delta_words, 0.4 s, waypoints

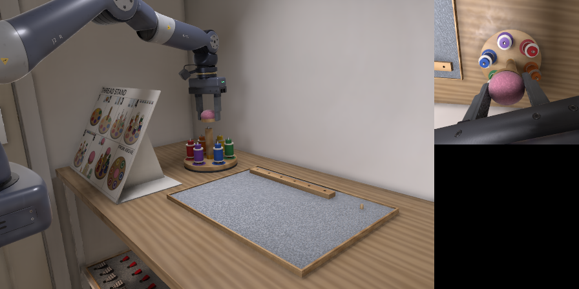R -34 172 1034, 0 100 -1, -86 1 52, 52. Base. Camera 333, -1 25 97, 100 5 0

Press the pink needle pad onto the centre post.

R left 5 down 13 away 10 ccw 1 close 10 B500500500
